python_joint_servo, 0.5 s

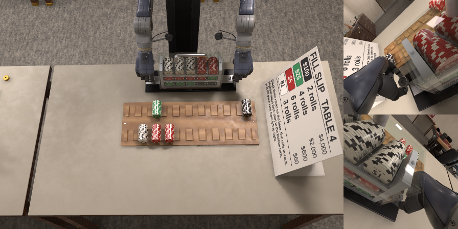R joints 21 -46 -20 122 -10 -42 -6, 276 -144 39, 0 0 -100, 100 1 0, 10, tips 5 28 125, 24 63 126, 7 45 69, -10 42 62, -22 41 56. L joints -24 -42 18 126 4 -49 12, 290 225 60, 0 0 -100, -100 0 0, 13, tips 15 -27 124, 15 -66 125, 6 -45 63, -11 -43 56, -22 -41 51. Torso joints 701. Base. Camera 1061 -5 1303, -43 -3 -90, -1 100 -3
right.servo_j([0.361, -0.796, -0.345, 2.135, -0.182, -0.729, -0.106])
right.gripper.move(0.010)
right.move_thumb(0.005, 0.028, 0.125)
right.move_index(0.024, 0.063, 0.126)
right.move_middle(0.007, 0.045, 0.069)
right.move_ring(-0.010, 0.042, 0.062)
right.move_little(-0.022, 0.041, 0.056)
left.servo_j([-0.412, -0.737, 0.312, 2.198, 0.078, -0.852, 0.214])
left.gripper.move(0.013)
left.move_thumb(0.015, -0.027, 0.124)
left.move_index(0.015, -0.066, 0.125)
left.move_middle(0.006, -0.045, 0.063)
left.move_ring(-0.011, -0.043, 0.056)
left.move_little(-0.022, -0.041, 0.051)
torso.move(0.701)
base.move(0.000, 0.000, 0.000)

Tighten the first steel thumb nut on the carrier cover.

right.servo_j([0.362, -0.797, -0.346, 2.134, -0.184, -0.728, -0.105])
right.gripper.move(0.012)
right.move_thumb(0.014, 0.025, 0.125)
right.move_index(0.014, 0.067, 0.125)
right.move_little(-0.022, 0.041, 0.055)
left.gripper.move(0.000)
left.move_thumb(0.016, -0.041, 0.121)
left.move_index(0.017, -0.053, 0.122)
left.move_little(-0.021, -0.041, 0.051)
